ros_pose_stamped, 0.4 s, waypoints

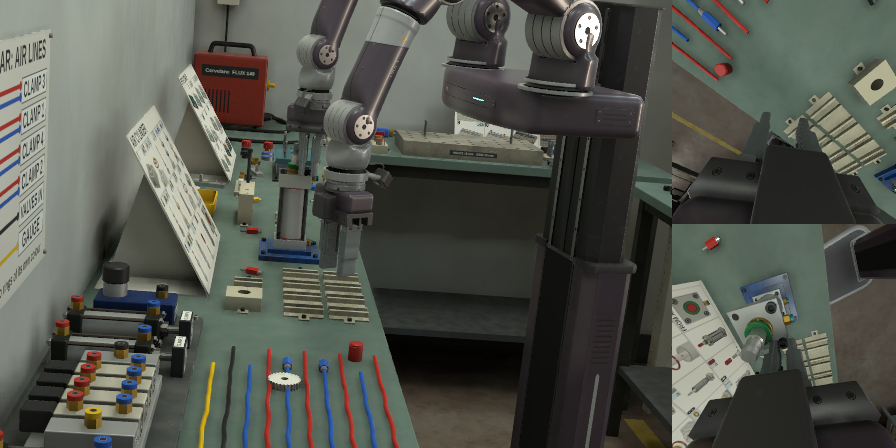R 424 -78 183, 0 0 -100, -95 31 0, 12. L 473 339 111, 0 0 -100, 34 -94 0, 39. Base. Camera 930 1868 543, -27 -93 -22, -96 26 9
right_pose: {position: {x: 0.4244, y: -0.0785, z: 0.1831}, orientation: {x: 0.589, y: -0.808, z: 0.000, w: 0.001}}
right_gripper: {position: 0.0118}
left_pose: {position: {x: 0.4730, y: 0.3393, z: 0.1106}, orientation: {x: 0.985, y: 0.173, z: 0.000, w: 0.002}}
left_gripper: {position: 0.0387}
base: {forward: 0.0000, left: 0.0000, turn_left: 0.000}

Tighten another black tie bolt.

right_pose: {position: {x: 0.4164, y: -0.0804, z: 0.1844}, orientation: {x: 0.876, y: -0.483, z: 0.000, w: 0.001}}
right_gripper: {position: 0.0268}
left_pose: {position: {x: 0.4731, y: 0.3392, z: 0.1105}, orientation: {x: 0.985, y: 0.173, z: 0.000, w: 0.001}}
base: {forward: -0.0003, left: -0.0008, turn_left: 0.000}
